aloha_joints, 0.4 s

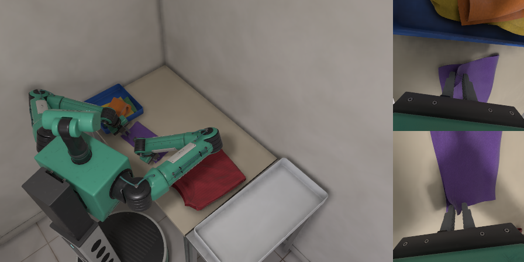R joints 89 17 -118 127 -128 81 32, 420 -37 29, 38 -4 -92, 92 -5 38, 16. L joints 63 60 -88 128 -128 65 -38, 471 215 23, 29 -19 -94, 88 -33 34, 16. Torso joints 640. Base. Camera -304 -755 1543, 52 33 -79, 53 -85 0
[1.094, 1.056, -1.535, 2.240, -2.228, 1.142, -0.660, 0.15, 1.554, 0.297, -2.058, 2.215, -2.242, 1.407, 0.565, 0.14, 0.640, 0.000, 0.000, 0.000]

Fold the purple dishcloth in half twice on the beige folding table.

[1.102, 1.043, -1.537, 2.235, -2.213, 1.173, -0.654, 0.15, 1.554, 0.296, -2.054, 2.210, -2.220, 1.405, 0.553, 0.14, 0.640, 0.000, 0.000, 0.000]
